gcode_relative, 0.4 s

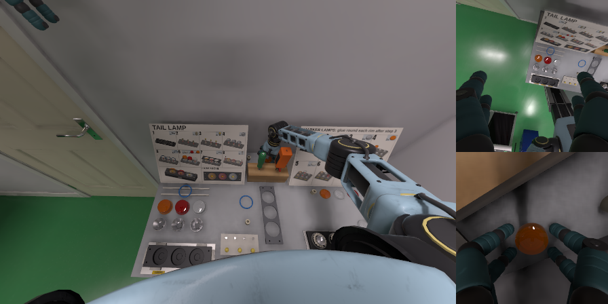R 544 -315 15, 0 0 -100, 63 78 0, 44, tips 18 -30 131, 19 30 131, -19 30 131, -19 -30 131. L 489 285 647, 0 0 -100, 0 -100 0, 112, tips 19 66 131, 19 -66 131, -19 -66 131, -19 66 131. Base. Head -10 54. Camera 126 -13 715, 58 -11 -81, -18 -98 0

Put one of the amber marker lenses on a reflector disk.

T1 G91 G1 X0.0 Y0.0 Z0.0 A0.0 B0.0 C0.0 S29.0
T1 M100 (thumb) 0.0 6.2 0.0
T1 M100 (index) 0.0 -5.3 0.0
T1 M100 (middle) 0.0 -5.8 0.1
T1 M100 (ring) 0.0 5.8 0.1
